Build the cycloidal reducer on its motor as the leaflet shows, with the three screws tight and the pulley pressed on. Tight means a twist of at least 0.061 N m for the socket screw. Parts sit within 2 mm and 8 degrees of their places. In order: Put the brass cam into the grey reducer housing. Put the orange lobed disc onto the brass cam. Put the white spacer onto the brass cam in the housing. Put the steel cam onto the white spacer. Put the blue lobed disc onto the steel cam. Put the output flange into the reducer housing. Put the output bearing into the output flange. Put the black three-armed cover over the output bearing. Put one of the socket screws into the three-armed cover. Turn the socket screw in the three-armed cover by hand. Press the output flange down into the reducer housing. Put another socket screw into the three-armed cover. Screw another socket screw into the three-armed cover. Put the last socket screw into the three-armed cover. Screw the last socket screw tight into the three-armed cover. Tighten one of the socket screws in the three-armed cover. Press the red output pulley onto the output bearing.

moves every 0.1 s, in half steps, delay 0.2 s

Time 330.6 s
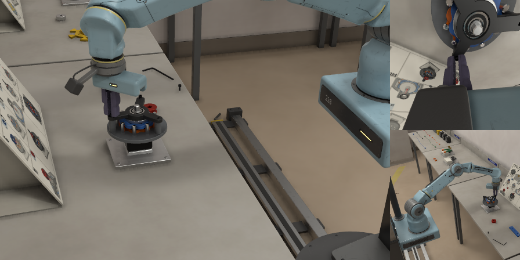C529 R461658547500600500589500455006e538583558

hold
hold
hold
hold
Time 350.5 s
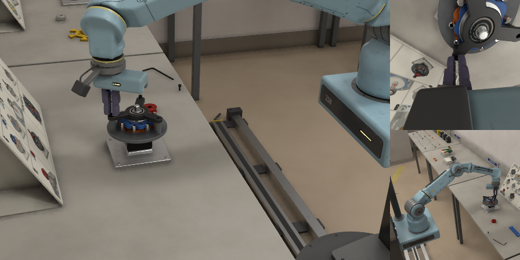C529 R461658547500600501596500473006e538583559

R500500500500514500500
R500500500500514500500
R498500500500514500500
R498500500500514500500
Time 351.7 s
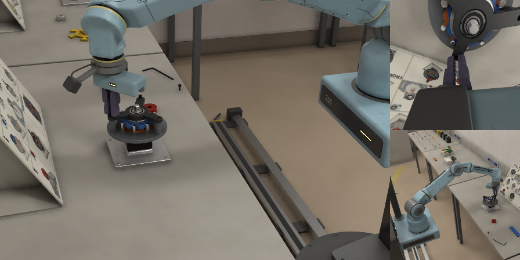C529 R461658547500600500585500448006e539583557

R500500500500514500500
R500500500500514500500
R500500500500514500500
R500500500500514500500
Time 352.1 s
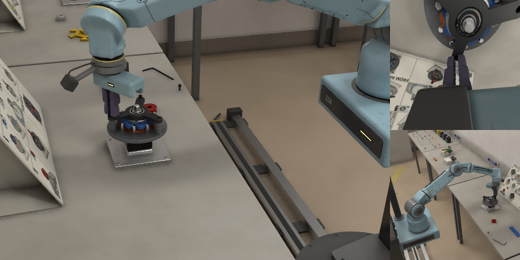C529 R461658547500600500579500438006e539584556

R500500500500510500500
R500500500500506500500
R500500500500506500500
R500500500500506500500
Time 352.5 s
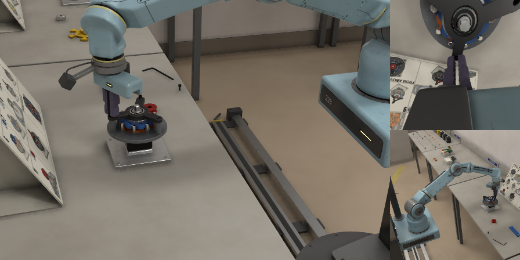C529 R461658547500600500574500432006e539584556

R500500500500506500500
hold
R500500500500502500500
hold
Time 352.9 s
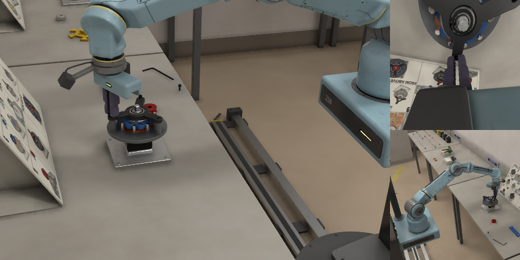C529 R461658547500600500571500429006e539584556

hold
hold
hold
hold
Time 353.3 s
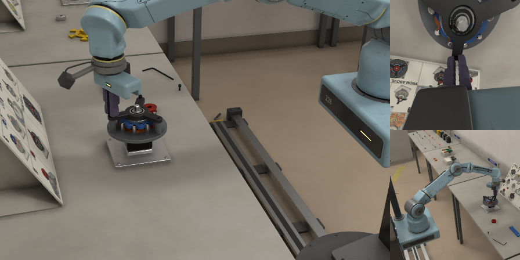C529 R461658547500600500571500429006e539584556

hold
hold
hold
hold
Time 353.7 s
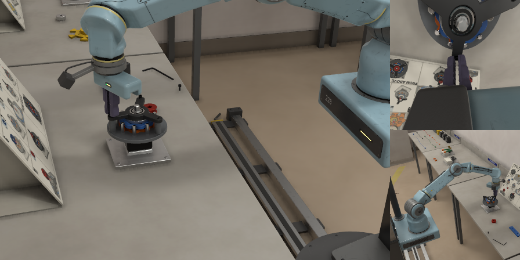C529 R461658547500600500570500429006e539584556

hold
hold
hold
hold
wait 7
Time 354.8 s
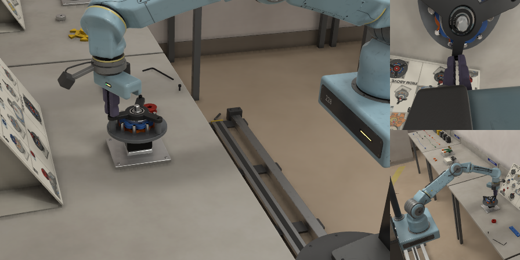C529 R461658547500600500571500429006e539584556

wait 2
R500500500500508500500
R500500500500516500500
R500500500500520500500
R500500500500518500500
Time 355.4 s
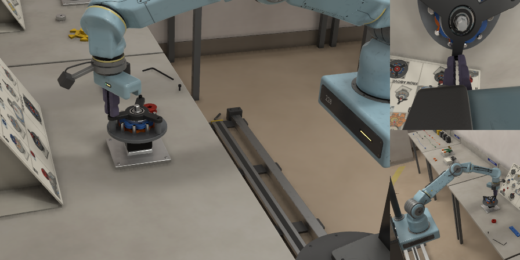C529 R461658547500600500568500426006e539584555

R500500500500514500500
R500500500500510500500
R500500500500498500500
hold
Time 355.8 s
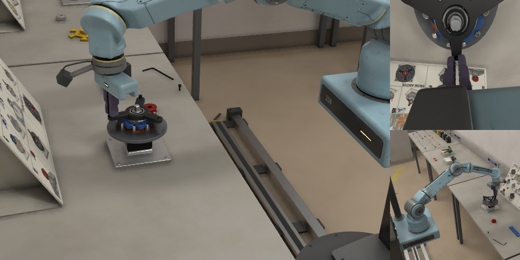C529 R461658547500600500559500419006e540585555

hold
hold
hold
hold
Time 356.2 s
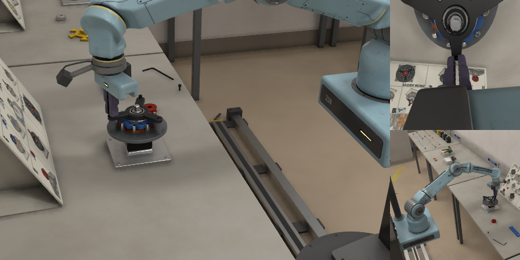C529 R461658547500600500560500420006e540585555

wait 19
R500500500500502500500
R500500500500506500500
R500500500500512500500
R500500500500514500500
R500500500500514500500
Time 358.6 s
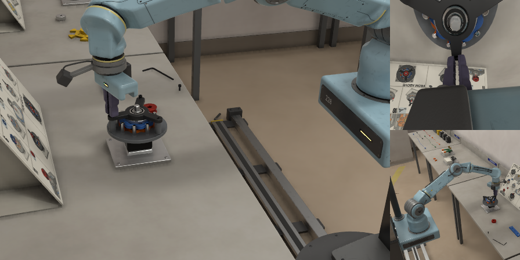C529 R461658547500600500559500419006e540585555

R500500500500510500500
R500500500500508500500
R500500500500506500500
R500500500500504500500
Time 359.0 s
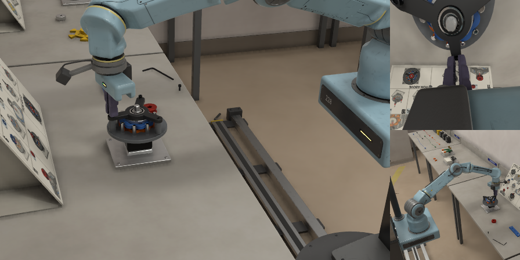C529 R461658547500600500551500414006e540585554

R500500500500506500500
R500500500500506500500
R500500500500508500500
R500500500500512500500
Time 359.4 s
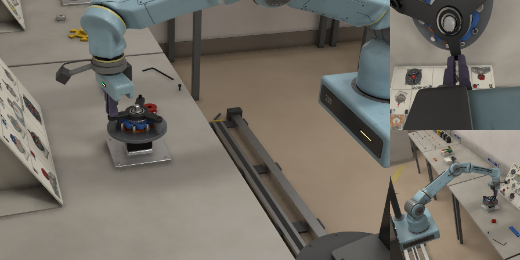C529 R461658547500600500547500412006e540585554

R500500500500514500500
R500500500500514500500
R500500500500512500500
R500500500500508500500
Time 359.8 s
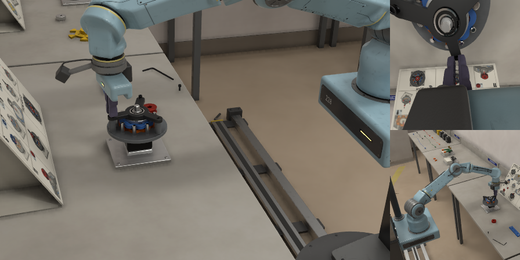C529 R461658547501600500540500408006e540586553

R500500500500506500500
hold
R500500500500504500500
R502500500500506500500
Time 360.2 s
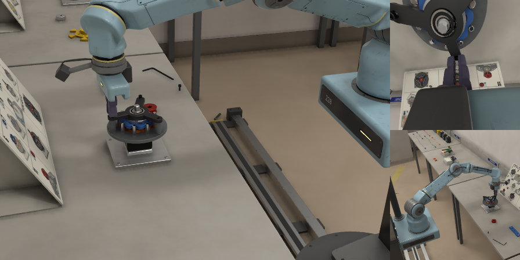C529 R461658547501600500535500406006e540586553

R502500500500510500500
R502500500500512500500
R502500500500510500500
R502500500500508500500
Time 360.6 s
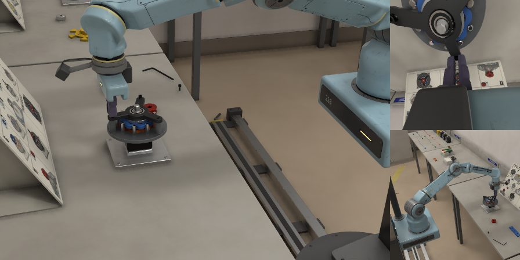C529 R461658547501600500531500405006e540586553

R502500500500506500500
R502500500500506500500
R502500500500506500500
R502500500500506500500
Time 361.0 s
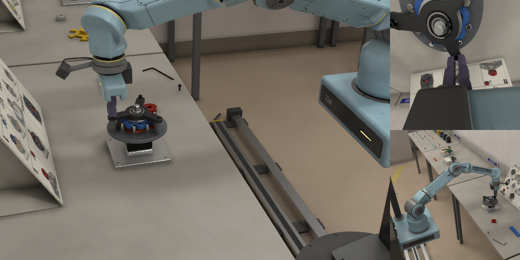C529 R462658547500600500525500403006e540586552

R502500500500508500500
R502500500500512500500
R502500500500514500500
R502500500500516498500
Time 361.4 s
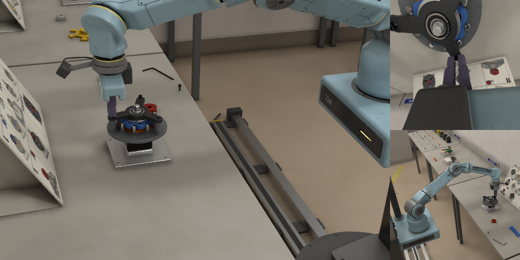C529 R462658547500600500521500402006e541586552

R502500500500516500500
R502500500500514500500
R502500500500510500500
R502500500500508500500
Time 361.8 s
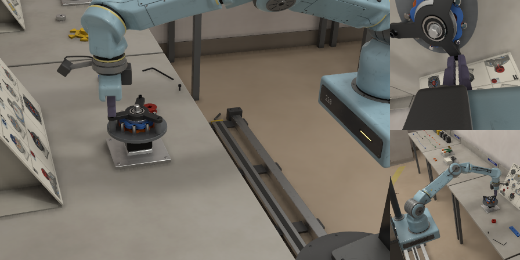C529 R462658547500600500510500401006e541587551

R502500500500506498500
R502500500500504498500
R502500500500506500500
R502500500500506500500
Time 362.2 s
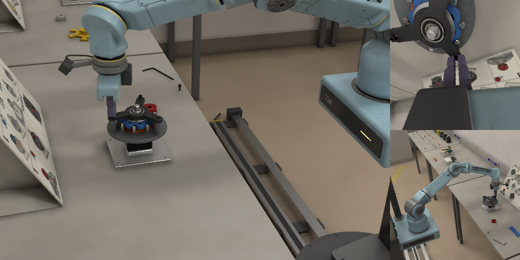C529 R462658547500600500504500400006e541587551

hold
hold
hold
hold
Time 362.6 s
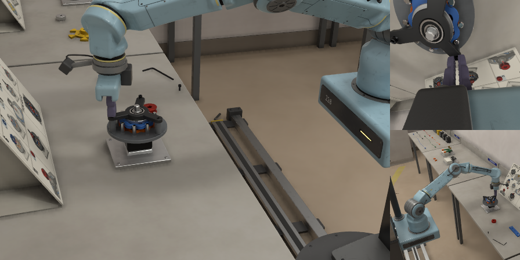C529 R462658547500600500502500400006e541587551

hold
hold
hold
hold
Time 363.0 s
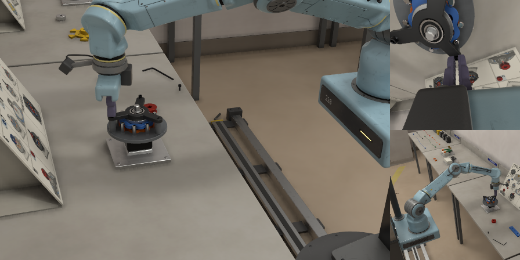C529 R462658548500600500501500400006e541587551

hold
hold
hold
hold
hold
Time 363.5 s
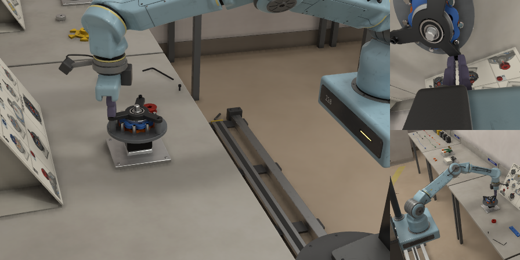C529 R462658548500600500501500400006e541587551

hold
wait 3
R502500500500500500514
R502500500500500500509
hold
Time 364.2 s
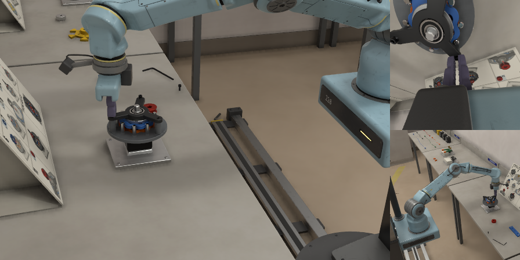C529 R462658548500600500501500400006e541587551

hold
R500500500
R500498502
R500496504
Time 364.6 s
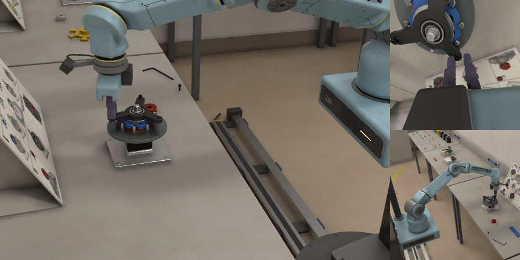C529 R462658548500600500501500400015e541587550

R500488504
R498480504500496500500
R498474506500482500500
R497474510500474500500
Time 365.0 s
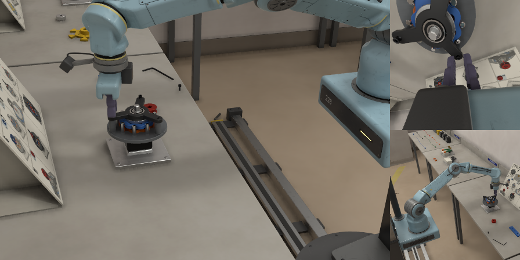C529 R462656548500600500502500400015e541586551

R500484506500482500500
hold
R500500500
hold
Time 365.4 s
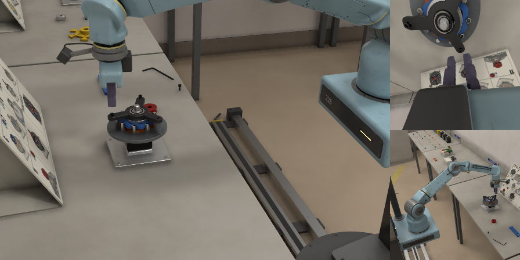C529 R462652550500600500515500401015e541583553

hold
R501500510500486500500
R503498522500470500500
R502498526500466500500
R502500524500466498500
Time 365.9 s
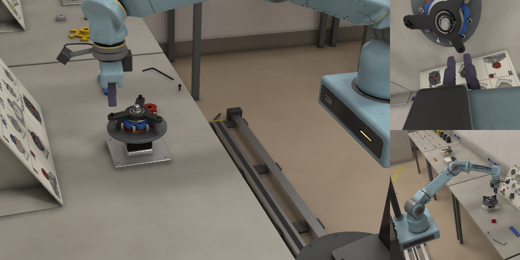C529 R462652550500600500519500402015e541582553

R503498522500466498500
R502498524500466500500
R505498522500466500500
R502498524500466500500
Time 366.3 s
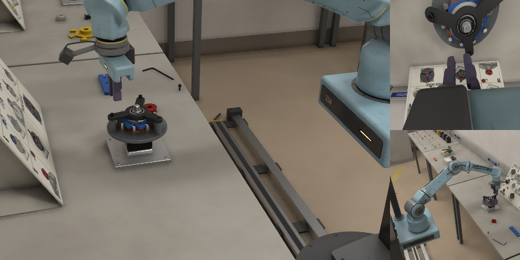C529 R462651557500600500547500412015e541578558

R500498524500466500500
R500498524500466500500
R502498524500466500500
R504498526500466500500
